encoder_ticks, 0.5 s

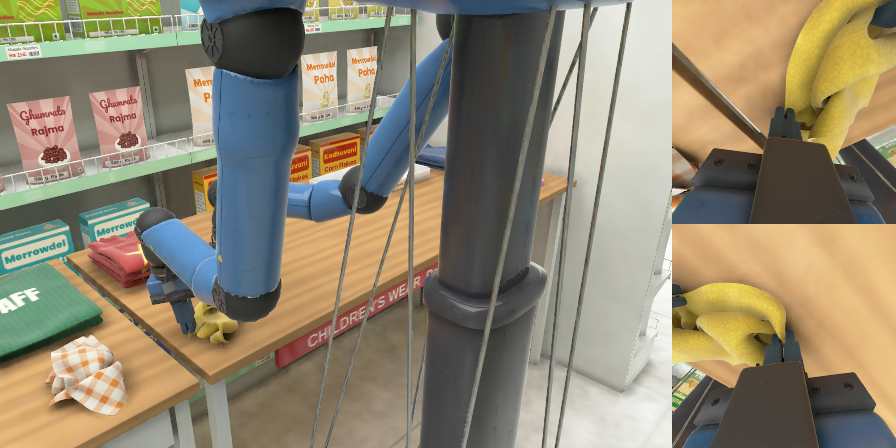R joints -26 24 64 8 -92 -27, 498 23 816, -12 9 -99, 79 -59 -15, 7. L joints -3 5 91 7 -101 -35, 443 167 817, -9 -12 -99, -63 -76 15, 3. Torso joints 737. Base. Camera -467 606 1454, 67 -63 -40, -69 -72 -1
1751,2317,2781,2137,1000,1741,7,2010,2099,3087,2130,902,1649,3,737,0,0,2048

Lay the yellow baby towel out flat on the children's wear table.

1729,2282,2905,2083,949,1698,8,1983,2076,3181,2081,875,1575,1,737,0,0,2048
